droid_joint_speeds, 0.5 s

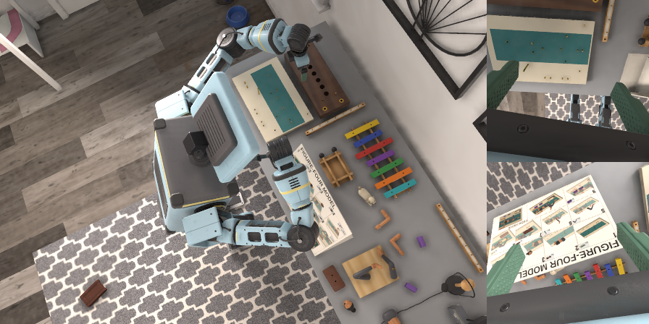R joints 122 26 -62 113 -65 115 -85, 351 -102 409, 0 0 -100, 0 100 0, 110. L joints 126 39 -77 75 97 -115 39, 544 286 408, 0 0 -100, 0 -100 0, 110. Torso joints 459. Base. Camera 270 -550 1926, -3 32 -95, 96 -27 -12

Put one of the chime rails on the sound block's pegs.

[0.00, 0.00, 0.00, 0.00, 0.00, 0.00, 0.00, 0.00, 0.00, 0.00, 0.00, 0.00, 0.00, 0.00, 0.00, 0.00, 0.000, 0.021, -0.139, 0.173]
